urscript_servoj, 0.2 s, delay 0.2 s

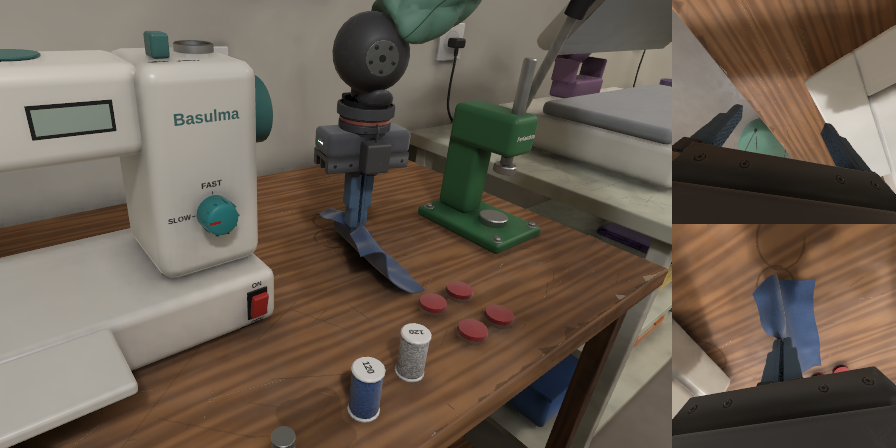R joints 3 127 -33 130 107 -46 80, 452 -588 71, 1 0 -100, -86 -51 -1, 3. L joints 86 25 -80 100 87 -98 74, 750 -29 129, 0 0 -100, 0 -100 0, 110. Torso joints 537. Camera 420 -18 348, 9 -89 -45, -99 -13 6
servoj([0.0489, 2.2246, -0.5737, 2.2712, 1.8613, -0.7996, 1.4026]) # right
rq_move(249) # right
servoj([1.4923, 0.4413, -1.4048, 1.7500, 1.5188, -1.7110, 1.2991]) # left
rq_move(0) # left
set_torso([0.537])

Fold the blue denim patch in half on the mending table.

servoj([0.0606, 2.2293, -0.5965, 2.2753, 1.8613, -0.7938, 1.4006]) # right
rq_move(248) # right
